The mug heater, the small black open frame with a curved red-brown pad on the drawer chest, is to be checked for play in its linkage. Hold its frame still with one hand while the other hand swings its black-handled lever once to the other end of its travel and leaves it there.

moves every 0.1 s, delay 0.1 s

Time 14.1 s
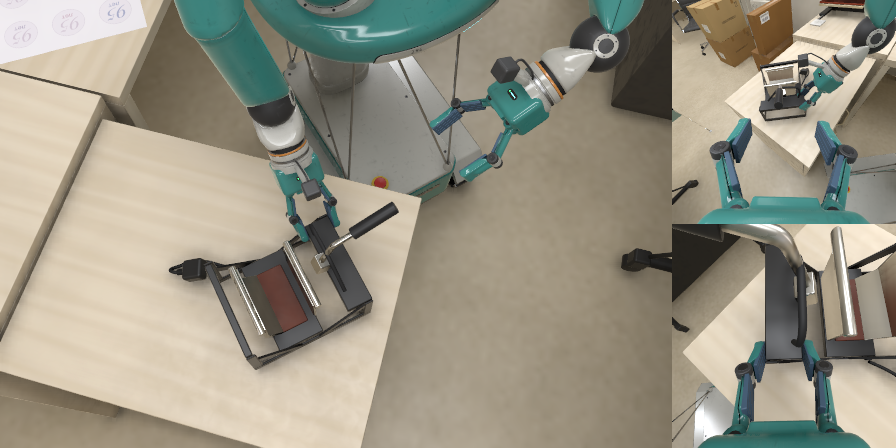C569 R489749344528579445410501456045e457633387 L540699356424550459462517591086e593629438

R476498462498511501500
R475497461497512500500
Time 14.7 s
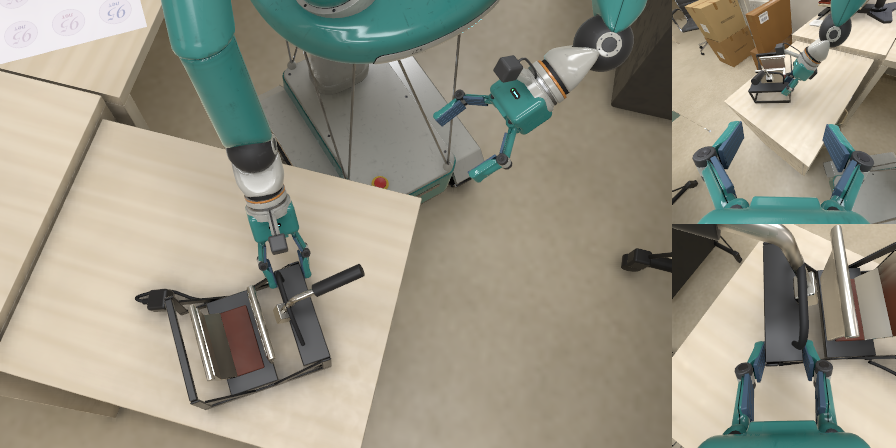C569 R477749323518580443404500471045e456637384 L540699356423550460463517591096e593629438

R479495470497509500500
R482495475498507500500
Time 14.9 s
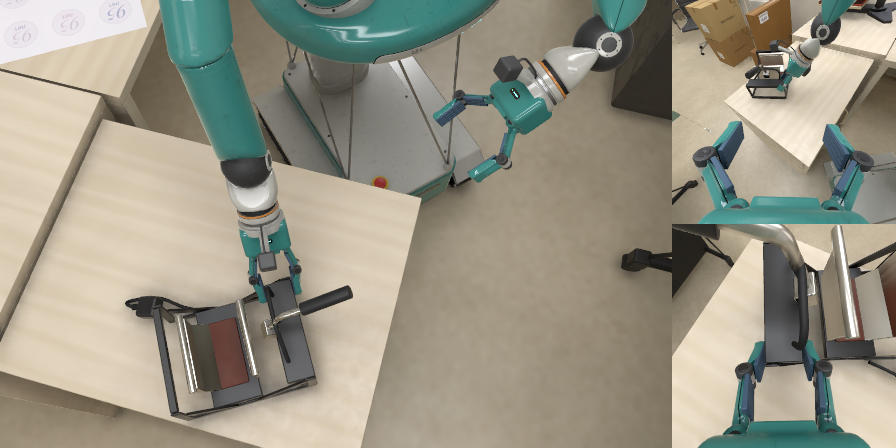C569 R474749317515580442403500476045e456639383 L540699356423550460463517591096e593629438

R485495480498506499500
R489495486
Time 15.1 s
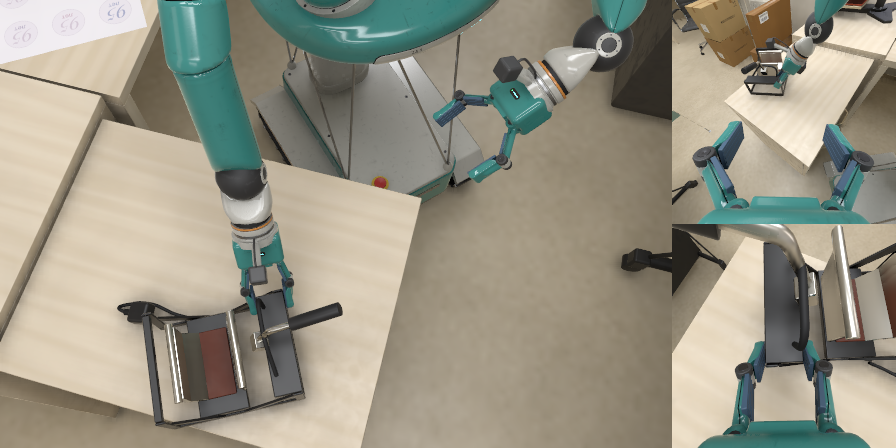C569 R470749311512580441402500480045e456641381 L540699356423550460463517591096e593629438

R494495493
hold
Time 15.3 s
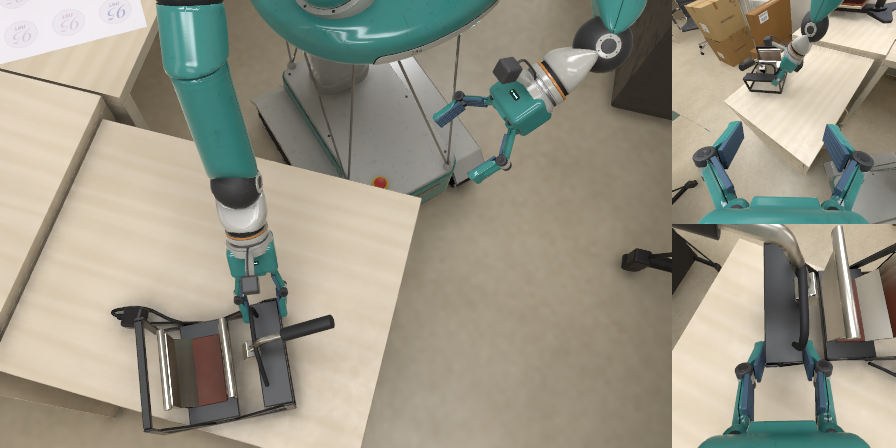C569 R469749309511580441402500482045e456641381 L540699355423550460463516591096e593629438

hold
hold
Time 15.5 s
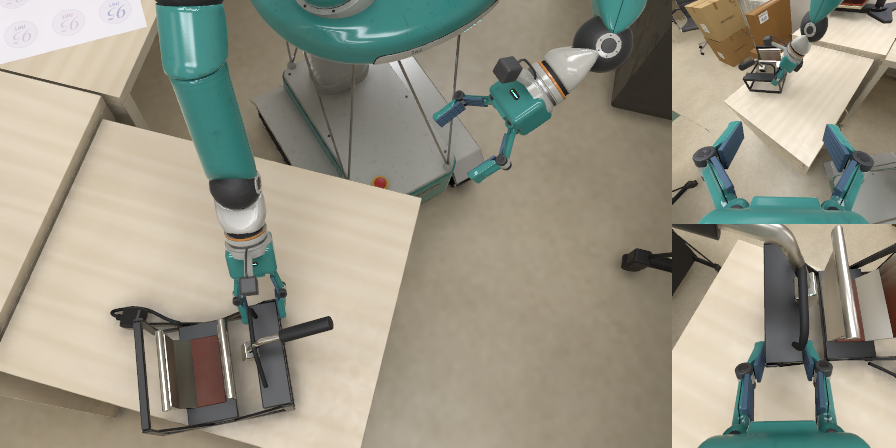C569 R469749309511580441402500482045e456642381 L540699356423550460463517591096e593629438

R498495498498502500519
hold
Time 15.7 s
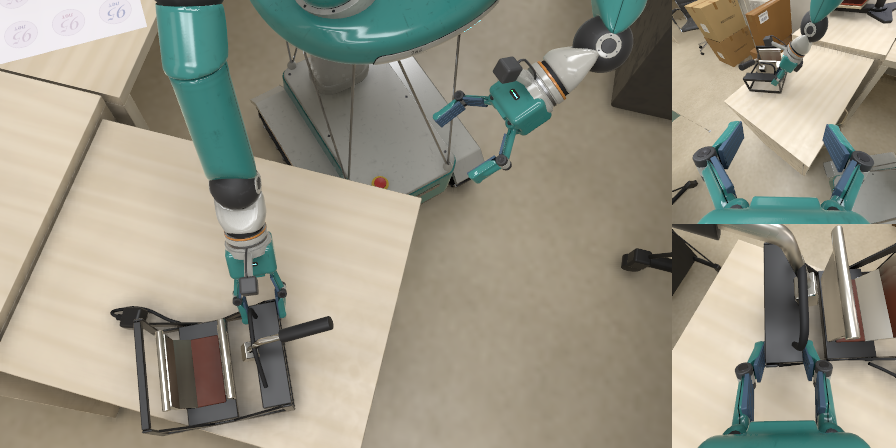C569 R469749309511580441402500482045e456641381 L540699356423550460463517591096e593629438

R498496499
hold
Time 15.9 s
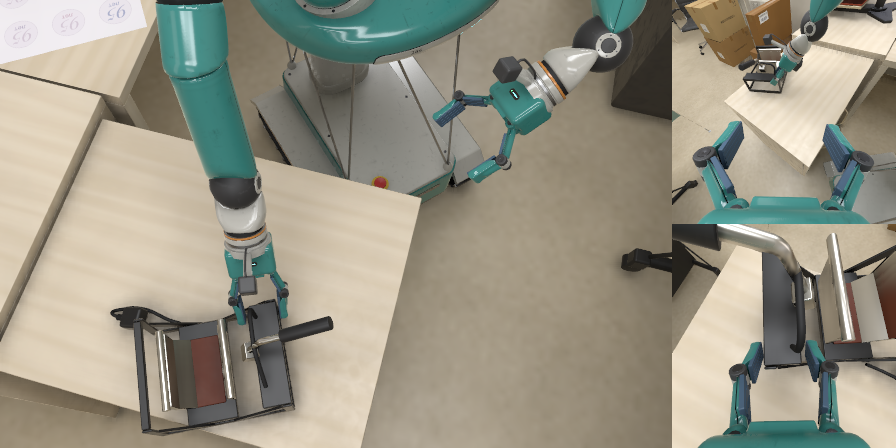C569 R468748309510579439401500483060e456641381 L540699356423550460463517591096e593629438

hold
hold
R499495504
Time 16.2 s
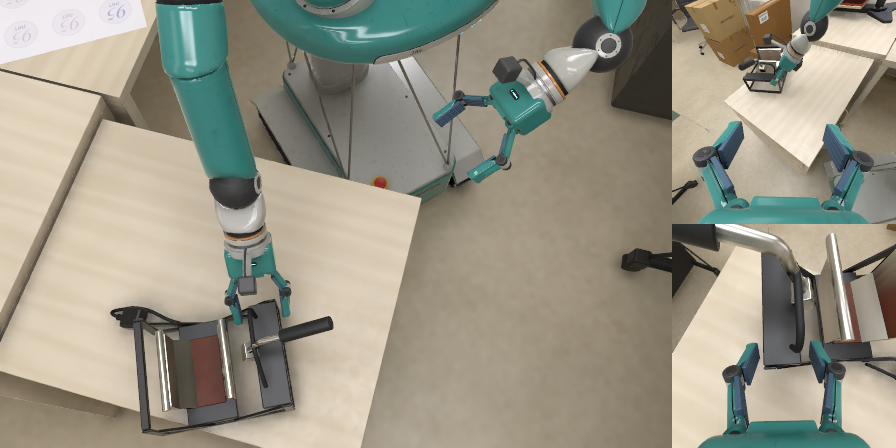C569 R468748308510579439401500484064e456641381 L540699356423550460463517591096e593629438

R498487510
R497478517
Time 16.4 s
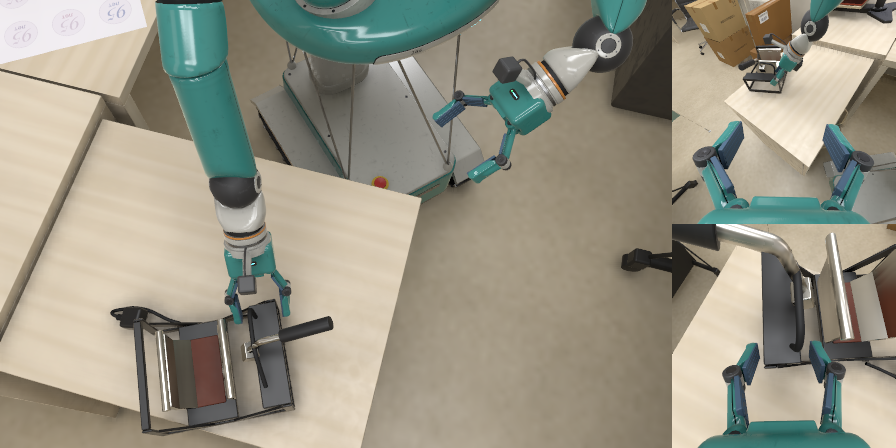C569 R468748309510579439401500484064e456641382 L540699356423550460463516591096e593629438

R496469523
R496467524500500500532
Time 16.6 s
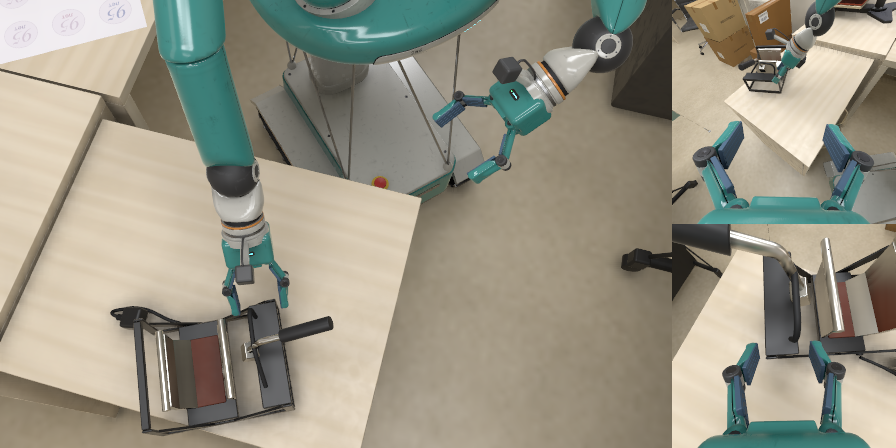C569 R467742314510579439401500484064e455633388 L540699356423550460463516591096e593629438

R496472521
R498482514
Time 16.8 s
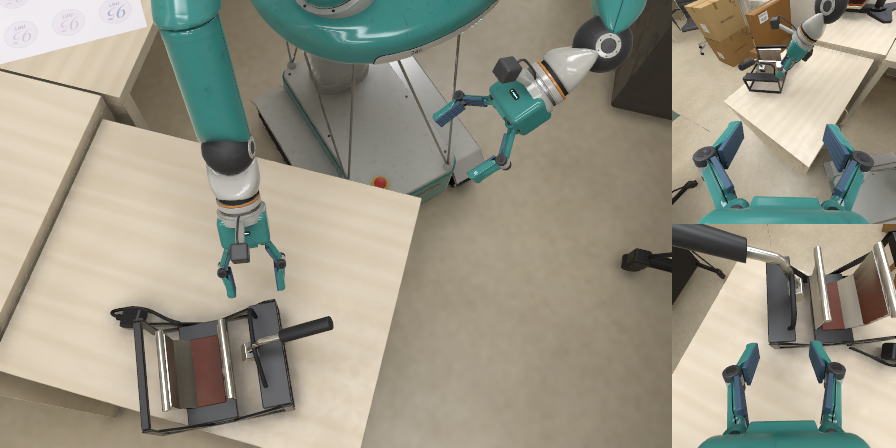C569 R466735319510578439401500484064e455627394 L540699356423550460463517591096e593629438

R499492506
hold
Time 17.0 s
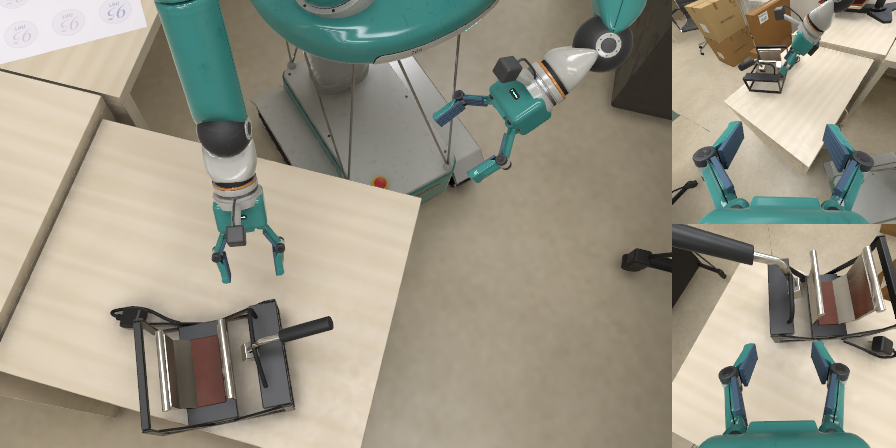C569 R466732321510579439401500484074e455626396 L540699356423550460463517591096e593629438

hold
hold
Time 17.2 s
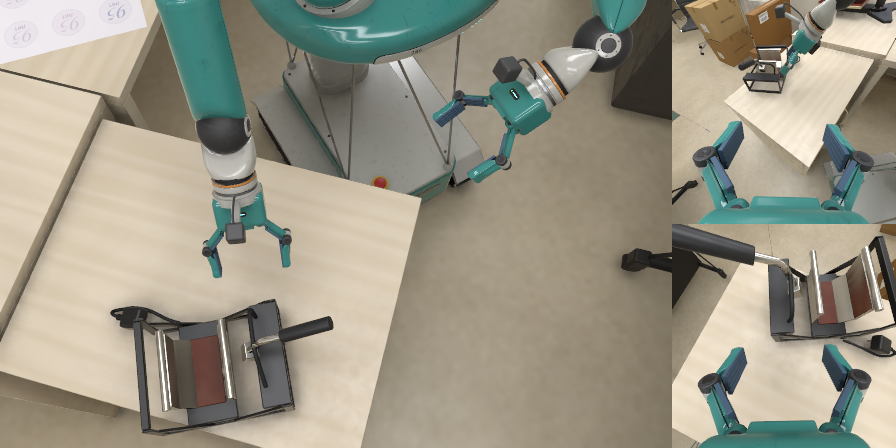C569 R466732322510579439401500484096e455625396 L540699356423550460463516591096e593629438

hold
hold
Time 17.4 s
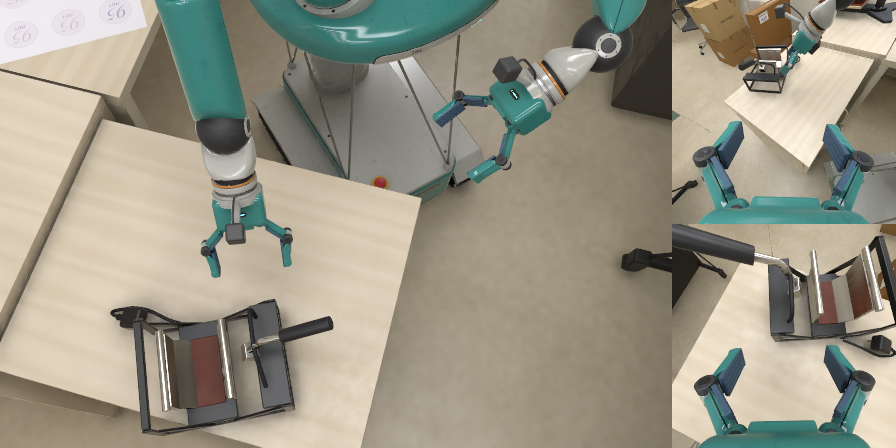C569 R466732322510579439401500484096e455625396 L540699356423550460463517591096e593629438

hold
hold
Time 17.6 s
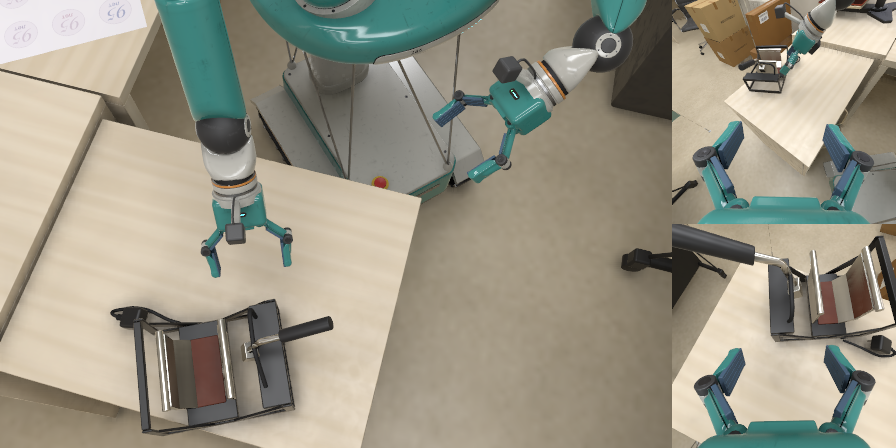C569 R466732322510579439401500484096e455625396 L540699356423550460463517591096e593629438

hold
hold
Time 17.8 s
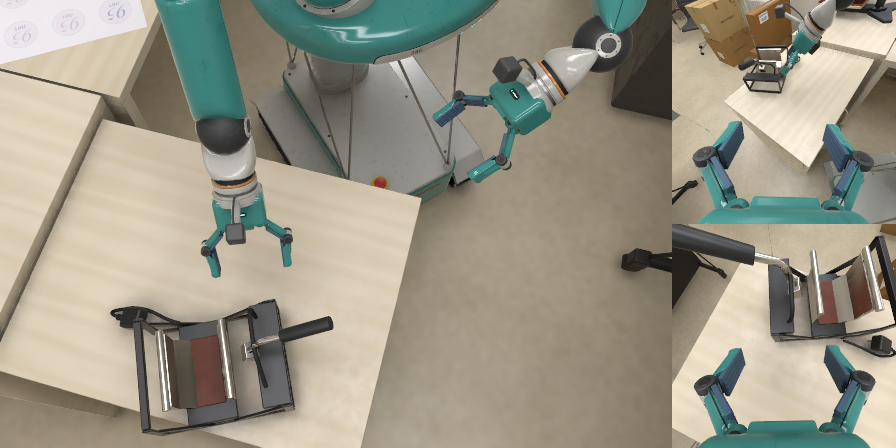C569 R466732321510579439401500484096e455625396 L540699356423550460463517591096e593629438

hold
hold
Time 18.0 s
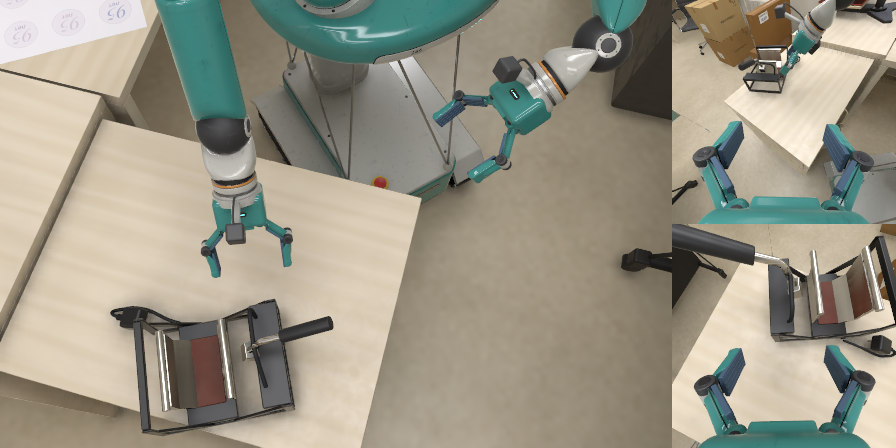C569 R466732322510579439401500484096e455625396 L540699356423550460463517591096e593629438

done
